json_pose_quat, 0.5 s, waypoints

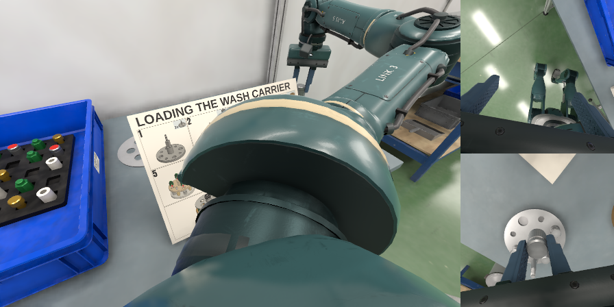R 34 -744 197, -1 -2 -100, 99 11 -1, 29. L 353 220 407, 0 0 -100, 0 -100 0, 110. Base. Head -72 42. Camera 55 -80 475, 23 -71 -67, -95 -31 0
{"right": {"position": [0.034, -0.744, 0.197], "rotation": [0.005, 0.667, 0.745, -0.010], "gripper": 0.029}, "left": {"position": [0.353, 0.220, 0.407], "rotation": [0.000, 1.000, 0.000, -0.001], "gripper": 0.110}, "base": [0.000, 0.000, 0.000], "head": [-1.257, 0.733]}

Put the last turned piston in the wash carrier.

{"right": {"position": [-0.014, -0.755, 0.135], "rotation": [0.005, 0.697, 0.717, -0.009], "gripper": 0.000}, "left": {"position": [0.353, 0.221, 0.407]}, "head": [-1.255, 0.733]}
